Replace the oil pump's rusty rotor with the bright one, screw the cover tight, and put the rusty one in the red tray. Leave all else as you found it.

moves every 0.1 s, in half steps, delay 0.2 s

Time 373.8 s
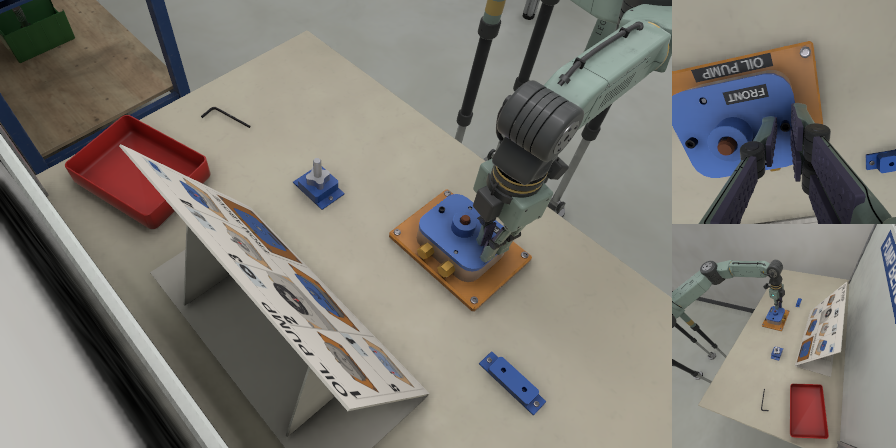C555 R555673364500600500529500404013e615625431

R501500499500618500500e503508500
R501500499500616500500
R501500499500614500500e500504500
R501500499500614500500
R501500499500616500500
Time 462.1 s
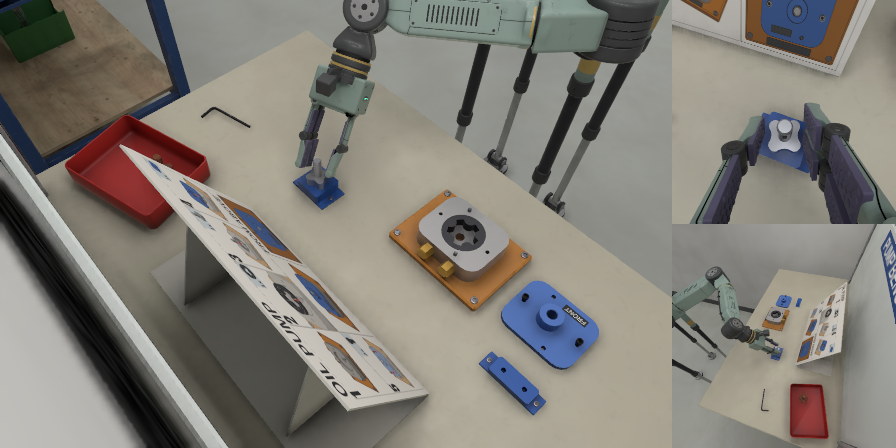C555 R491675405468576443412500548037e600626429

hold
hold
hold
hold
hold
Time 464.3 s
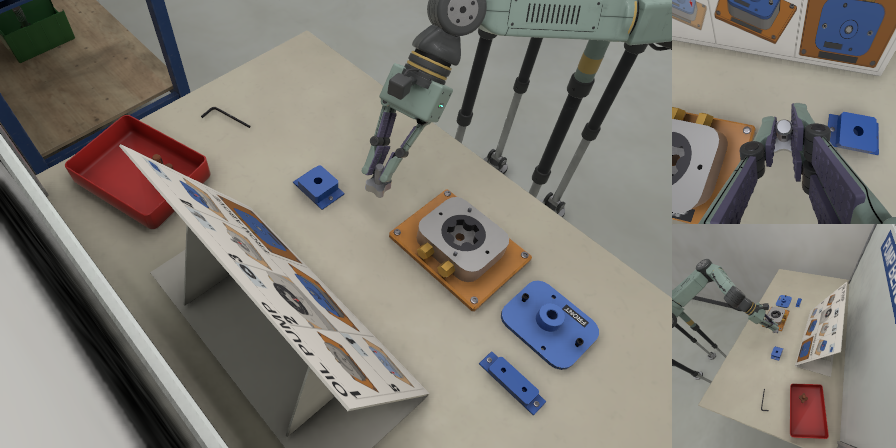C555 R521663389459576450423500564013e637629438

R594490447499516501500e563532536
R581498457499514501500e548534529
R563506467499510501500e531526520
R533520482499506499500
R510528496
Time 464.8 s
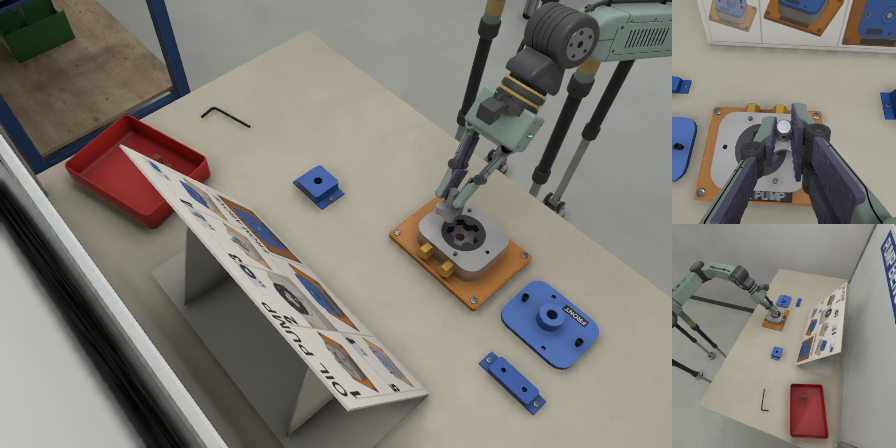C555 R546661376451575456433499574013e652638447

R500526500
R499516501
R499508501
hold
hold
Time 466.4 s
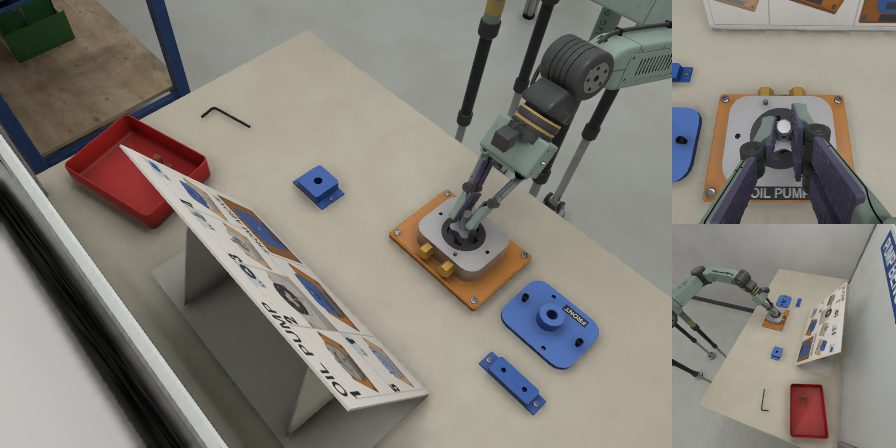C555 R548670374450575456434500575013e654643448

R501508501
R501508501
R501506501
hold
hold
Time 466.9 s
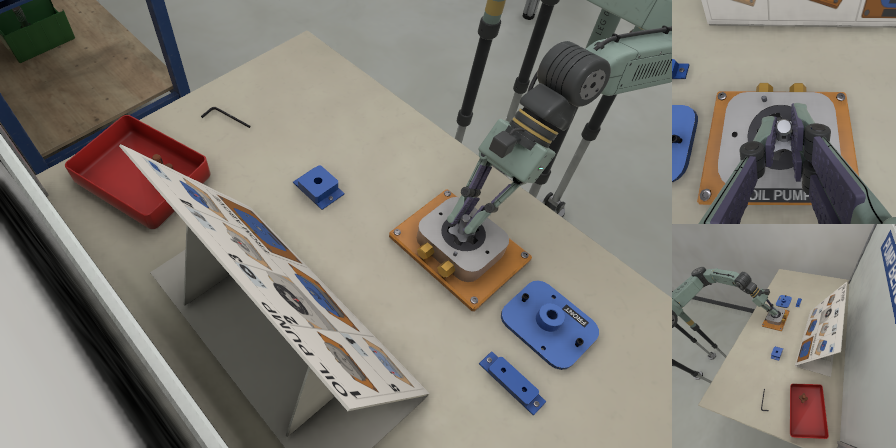C555 R548673374450575456434500575013e654645448

R500500500
R500500500501500499523
hold
hold
R500498500
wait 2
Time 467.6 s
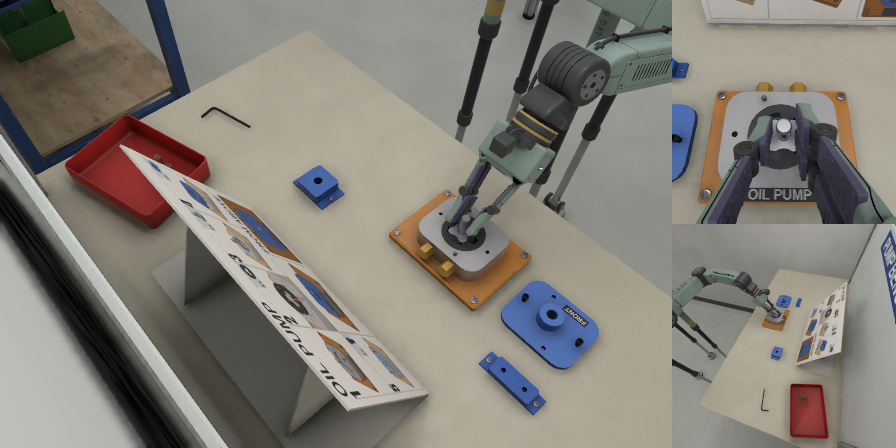C555 R548673374451575456434500575029e654645448

hold
hold
R501488501e503488503
R504472504e506478506
R514456511
R527448513500498500511
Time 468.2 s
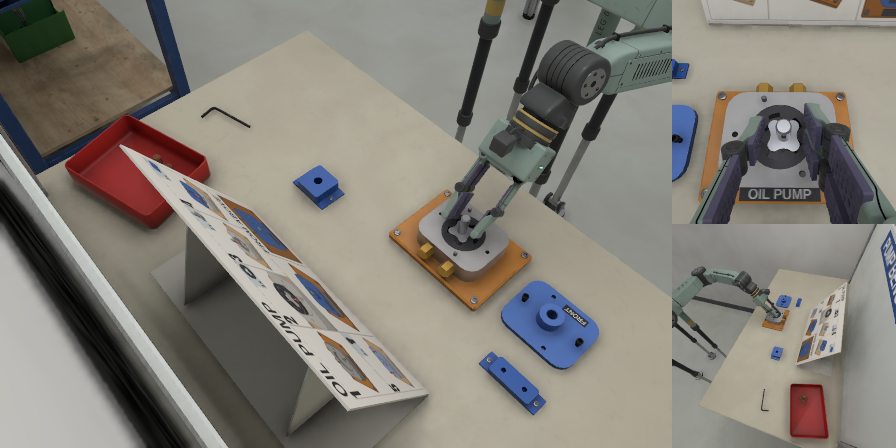C555 R548671375451575456434500575036e654642448

R541448490503492500500
R551454458506484497500e497468503
R559474428507472496500e485462493
R560492416509462494500e479466487
R559514414509448494500e470468481
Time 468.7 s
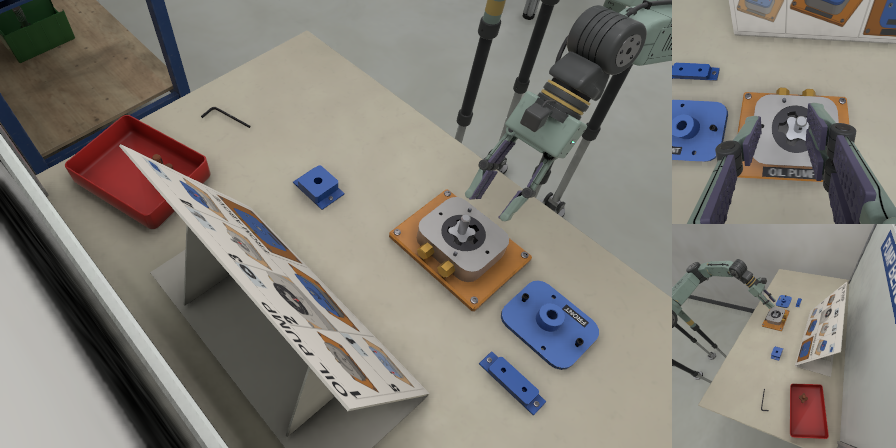C555 R557659372454576455429499571047e656637450

R554532418506436494500e466472480
R552546424500430497500e465478478
R546550435496432499500
R529542461496456499500
R513528482496480499500
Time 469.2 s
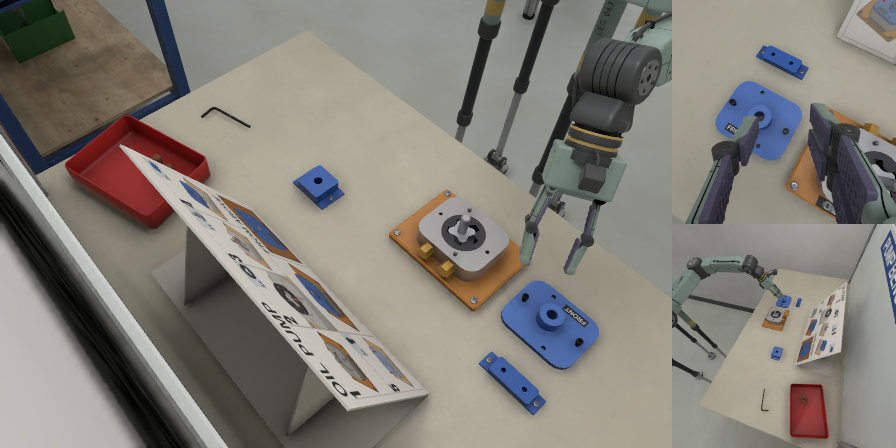C555 R572664350483581444404499527047e648629445

R506516494499492499500
R500506500
hold
hold
R499510496
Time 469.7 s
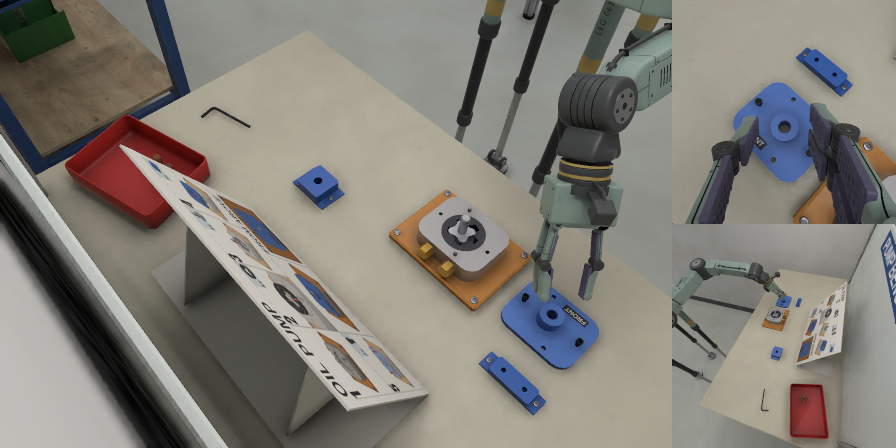C555 R577670345496580440400500506047e645630443

R499522493
R497534489
R499538487
R499536490
R499532493497500500500
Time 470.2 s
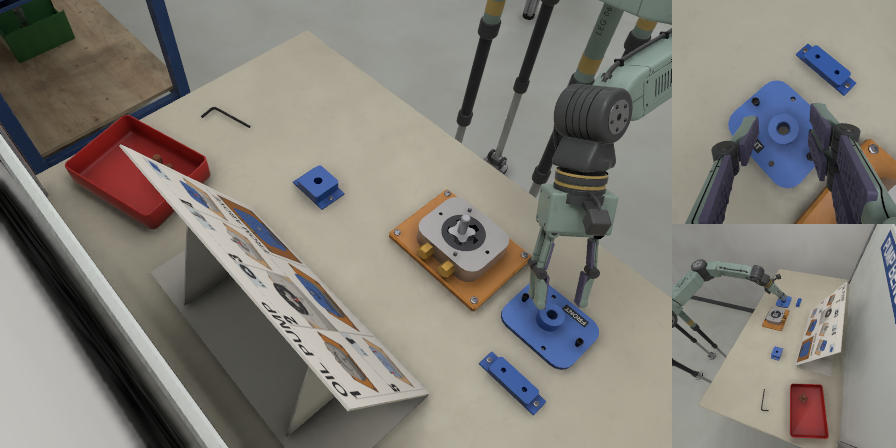C555 R576676343496580440400500506047e644634441

R499522496
R501516499
hold
hold
hold
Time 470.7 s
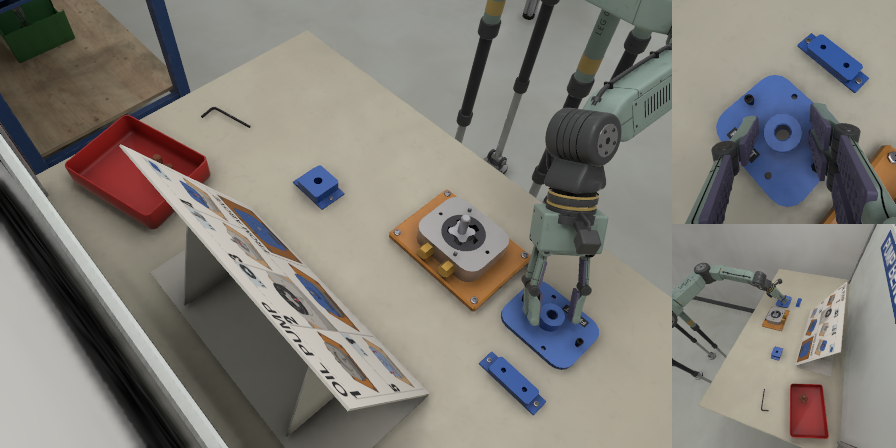C555 R576683341496579439400500506047e644637441

R499500501500500500473
hold
R500500500
hold
hold
hold
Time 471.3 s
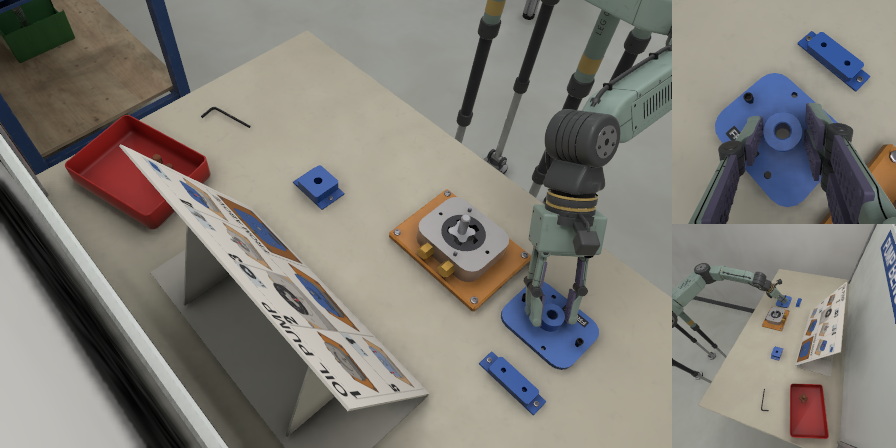C555 R576683341496579439400500506035e644637441

hold
hold
hold
hold
R500492500
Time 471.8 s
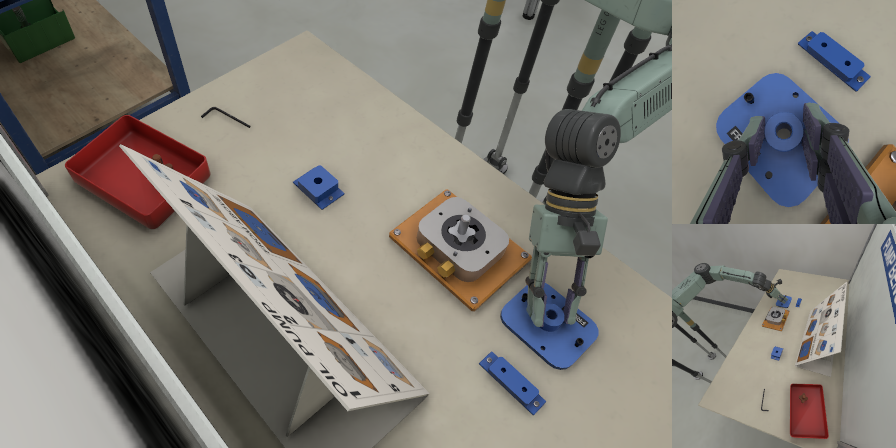C555 R576683341496579439400500506035e644637441

R500482500e497484500
R496464504e496474501
R491448511
R477434528
R461426544
R453432555e487454504
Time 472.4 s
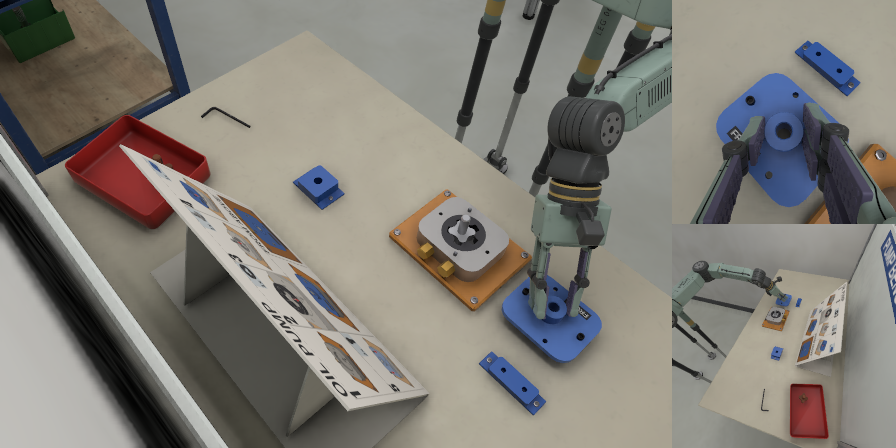C555 R574674343496579439400500506035e643631442

R446438562e484454504
R443450565e482462501
R439458569e479466498
R439472572e477470497
R436486572e476476496
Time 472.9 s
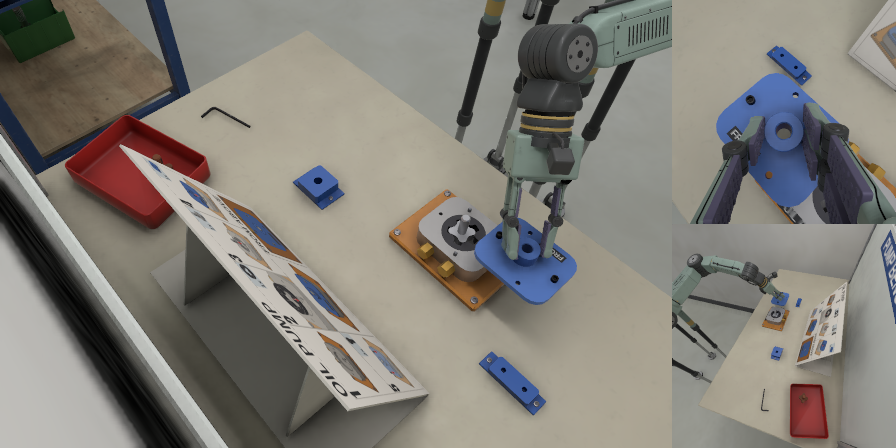C555 R560658359496579439400500506035e639620442

R447504558e480488494
R464518541e485498493
R481522521e492504494
R496520507
hold
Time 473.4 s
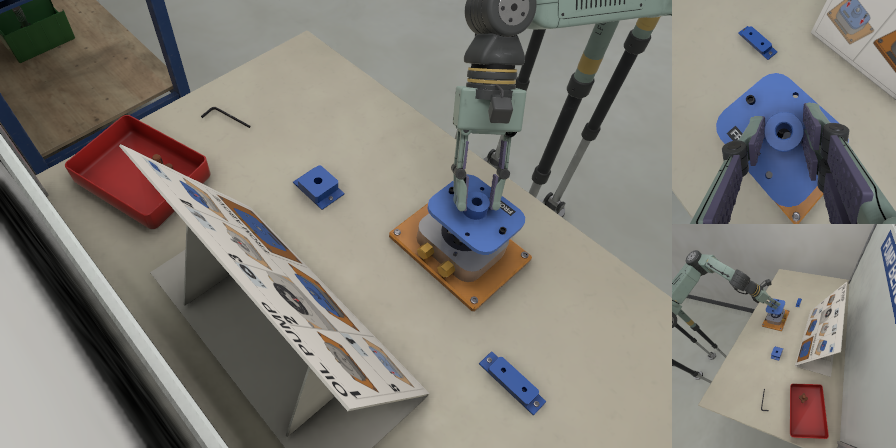C555 R548657374496579439400500506035e635617441

R500502500
hold
hold
hold
hold
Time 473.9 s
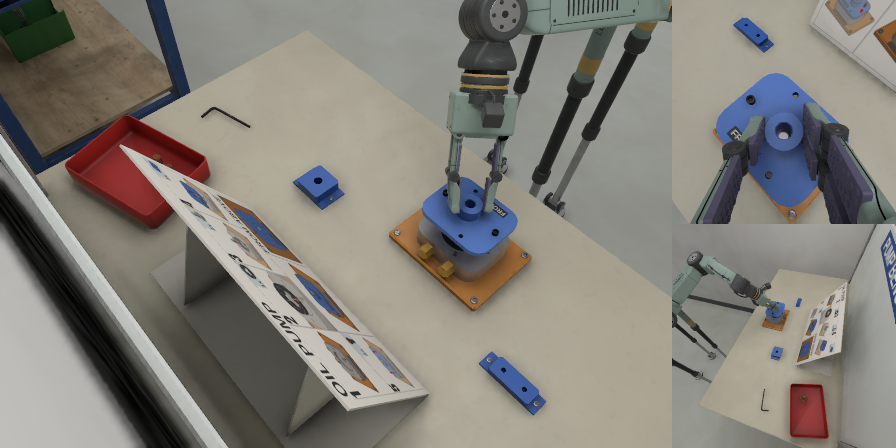C555 R547660374496579439400500506035e635618441

R501502501
R501506501
R501508501
R501510501
R501510501
R500510500
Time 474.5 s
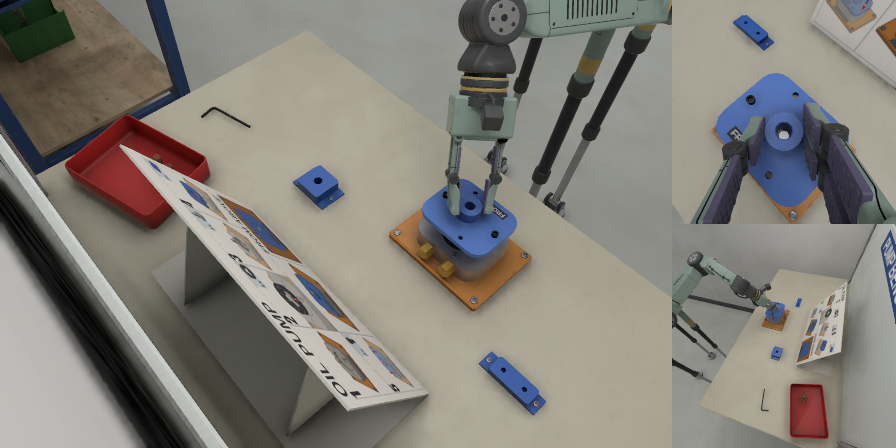C555 R547662375496579439400500506035e635619441

R500508500
R500508500
R500508500
R500508500
R500510500
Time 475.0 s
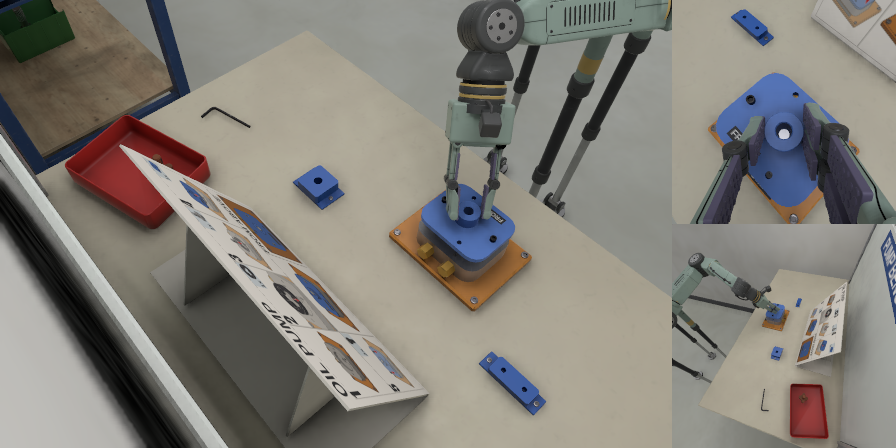C555 R547665374496579439400500506035e635620440

R501510501
R501510501
R500510500
R500510500
R500508500
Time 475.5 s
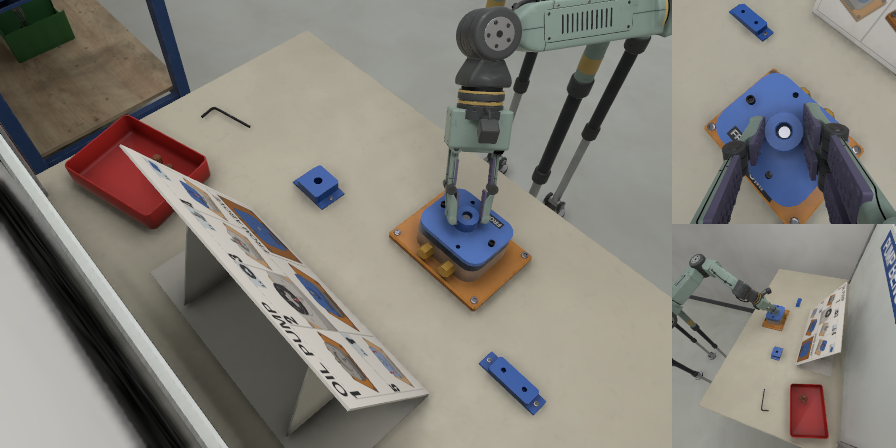C555 R547668374496579439400500506035e636622440

R501508501
R501508501
R500508500
R500510500
R500508500
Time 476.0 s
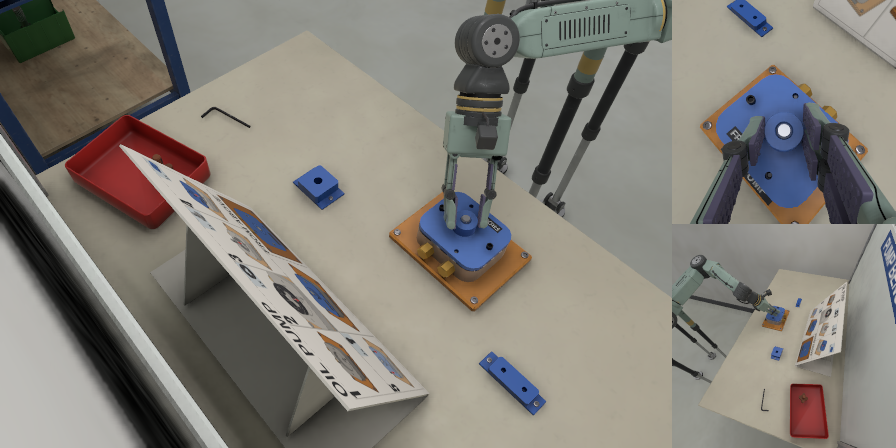C555 R547670374496579439400500506035e636623439

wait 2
R501502501
R500502500501500499512e499492501
R500500500
hold
R500500500
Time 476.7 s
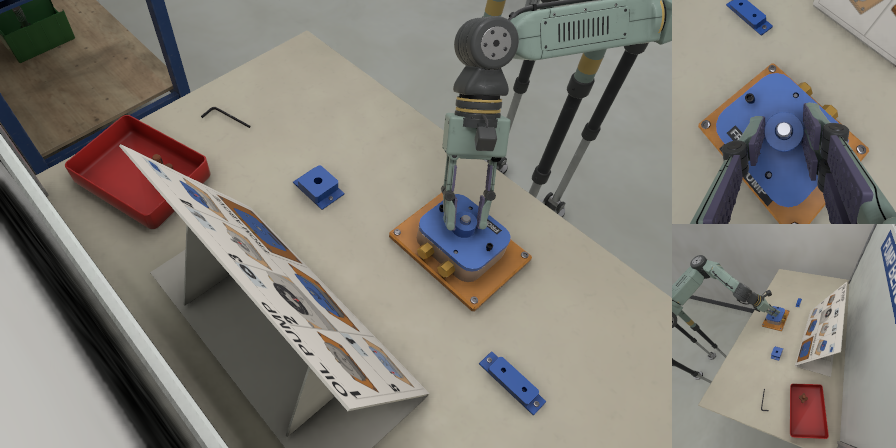C555 R547671375496579439400500506037e635623439

hold
hold
R500488500
R500476503
R503462514500498503500
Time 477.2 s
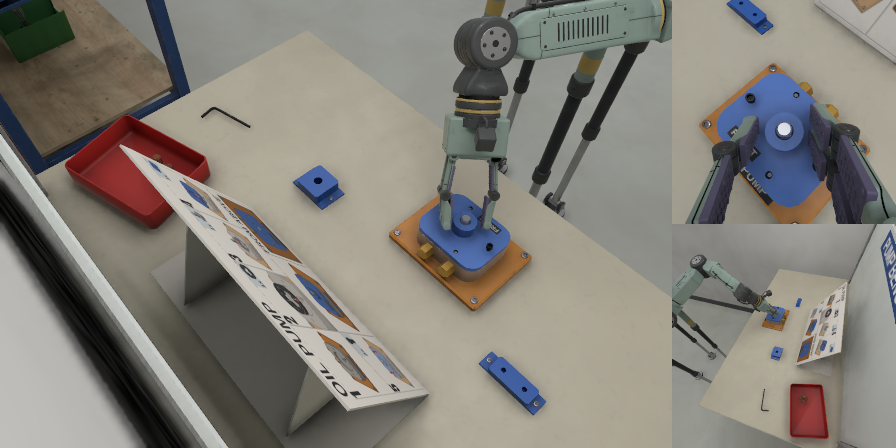C555 R547670375496580439400500506047e635622439

R503452523501492507471
R504454521506478517500
R503462514510462527500e497488503
R504474501512442538500e492496497
R503482494514428548500e489508491
